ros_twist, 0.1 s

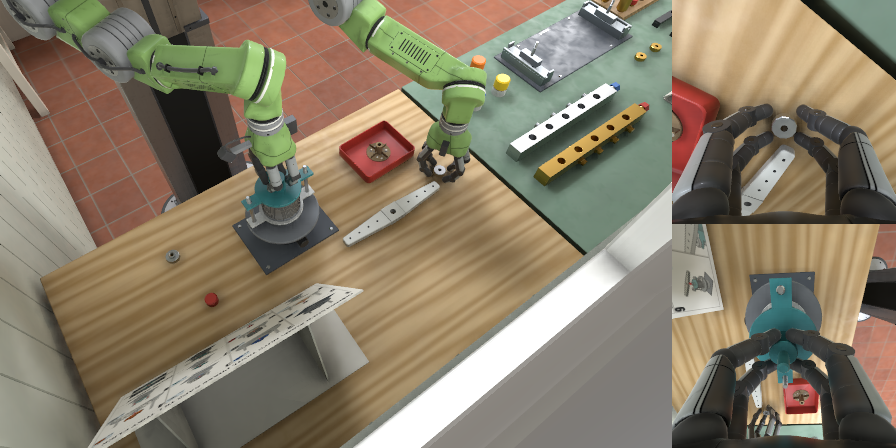R 513 -2 184, 0 0 -100, -100 2 0, 4, tips 19 -10 145, 18 10 145, -18 9 145, -18 -10 145. L 597 380 16, 0 0 -100, 87 50 0, 25, tips 18 21 147, 18 -20 147, -18 -20 147, -18 21 146. Base. Camera 1019 -218 901, -43 30 -85, 58 82 0

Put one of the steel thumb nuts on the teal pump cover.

right_twist: {linear: {x: -0.003, y: -0.025, z: -0.009}, angular: {x: 0.00, y: 0.00, z: 0.00}}
right_gripper: {position: 0.000}
right_thumb: {thumb_x: 0.000, thumb_y: 0.000, thumb_z: 0.000}
right_index: {index_x: 0.000, index_y: 0.000, index_z: 0.000}
right_middle: {middle_x: 0.000, middle_y: 0.000, middle_z: 0.000}
right_ring: {ring_x: 0.000, ring_y: 0.000, ring_z: 0.000}
left_twist: {linear: {x: 0.000, y: 0.000, z: 0.000}, angular: {x: 0.00, y: 0.00, z: 0.00}}
left_gripper: {position: 0.025}
left_thumb: {thumb_x: 0.000, thumb_y: 0.000, thumb_z: 0.000}
left_index: {index_x: 0.000, index_y: 0.000, index_z: 0.000}
left_middle: {middle_x: 0.000, middle_y: 0.000, middle_z: 0.000}
left_ring: {ring_x: 0.000, ring_y: 0.000, ring_z: 0.000}
cmd_vel: {linear: {x: 0.000, y: 0.000}, angular: {z: 0.00}}
